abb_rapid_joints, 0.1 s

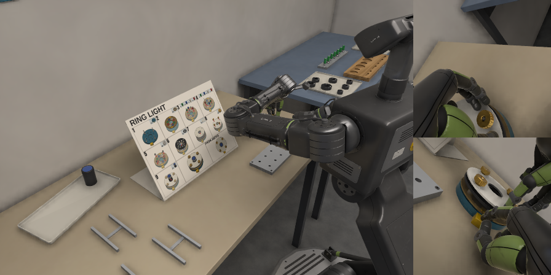R joints 53 57 -81 132 15 -47 58, 413 -96 842, 26 19 -95, 77 55 32, 0, tips 33 78 94, 29 110 121, 5 40 64, -10 38 59, -22 38 55. L joints 77 13 -81 94 45 -79 62, 511 -65 905, 0 -1 -100, -95 33 0, 36, tips 15 -21 125, 24 -72 126, 6 -72 125, -10 -40 66, -21 -39 60. Torso joints 377. Base. Camera -379 850 1614, 71 -44 -55, -54 -84 -2
T_ROB_R: MoveAbsJ [52.8,57.4,-81.2,131.7,15.2,-46.7,58.3], vmax, fine, tool0;
T_ROB_R: g_MoveTo 0.0;
T_ROB_R: Set_thumb [33.1,78.1,94.2];
T_ROB_R: Set_index [28.8,110.0,121.3];
T_ROB_R: Set_middle [5.4,40.5,64.2];
T_ROB_R: Set_ring [-9.8,37.6,58.5];
T_ROB_R: Set_little [-22.1,37.6,54.7];
T_ROB_L: MoveAbsJ [76.9,12.5,-80.5,94.4,45.3,-78.9,62.2], vmax, fine, tool0;
T_ROB_L: g_MoveTo 36.5;
T_ROB_L: Set_thumb [15.2,-20.8,124.6];
T_ROB_L: Set_index [23.9,-72.2,125.5];
T_ROB_L: Set_middle [6.5,-72.4,124.9];
T_ROB_L: Set_ring [-9.8,-40.2,66.0];
T_ROB_L: Set_little [-21.4,-38.7,59.6];
Set_torso [376.8];
Set_base [0.0,0.0,0.0];

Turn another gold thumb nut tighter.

T_ROB_R: MoveAbsJ [52.9,56.7,-82.0,130.8,16.2,-47.6,57.6], vmax, fine, tool0;
T_ROB_R: Set_thumb [32.7,77.8,94.9];
T_ROB_R: Set_index [27.9,97.7,124.5];
T_ROB_R: Set_ring [-9.8,38.0,59.2];
T_ROB_R: Set_little [-21.9,37.7,54.6];
T_ROB_L: MoveAbsJ [77.2,10.4,-81.4,93.4,43.0,-83.6,70.2], vmax, fine, tool0;
T_ROB_L: g_MoveTo 36.4;
T_ROB_L: Set_thumb [15.3,-20.9,124.6];
T_ROB_L: Set_index [23.9,-72.1,125.6];
T_ROB_L: Set_middle [6.5,-72.3,124.9];
T_ROB_L: Set_ring [-9.9,-40.8,65.4];
T_ROB_L: Set_little [-20.9,-39.5,58.8];
Set_torso [379.1];
Set_base [-0.1,0.1,0.0];
